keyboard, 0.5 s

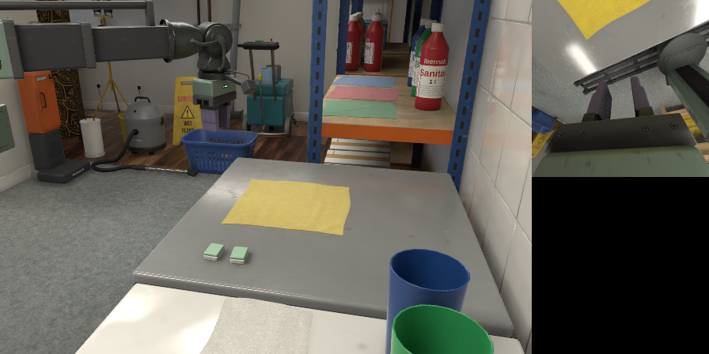R -112 255 979, 0 100 0, -47 0 -88, 33. Camera 1259, 0 37 93, 100 0 0

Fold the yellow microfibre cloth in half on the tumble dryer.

> d91 w27 e11 x7
